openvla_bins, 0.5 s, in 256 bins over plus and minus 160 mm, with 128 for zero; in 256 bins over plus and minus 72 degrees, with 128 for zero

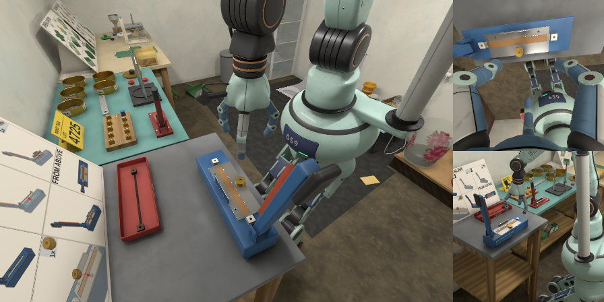R 42 -32 497, 1 74 67, 19 -66 73, 96, tips 0 -56 147, 48 28 146, -48 28 146. Base. Camera 498, -2 -74 -67

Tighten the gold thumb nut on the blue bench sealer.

133 90 127 128 128 128 208 128 124 128 131 130 128 125 130 128 128 128 128
